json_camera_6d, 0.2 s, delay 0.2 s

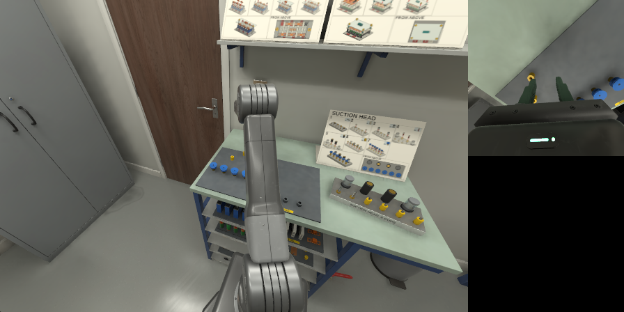R 101 -61 955, 1 78 62, 56 51 -65, 40. Base. Camera 1533, 0 -78 -63
{"arm": {"position": [0.101, -0.061, 0.955], "rotation": [0.831, -0.349, 0.432, 0.556, 0.513, -0.654], "gripper": 0.040}, "base": [0.000, 0.000, 0.000]}

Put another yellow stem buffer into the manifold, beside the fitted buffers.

{"arm": {"position": [0.062, -0.047, 1.002], "rotation": [0.826, -0.352, 0.440, 0.563, 0.518, -0.644], "gripper": 0.040}, "base": [0.000, 0.000, 0.000]}
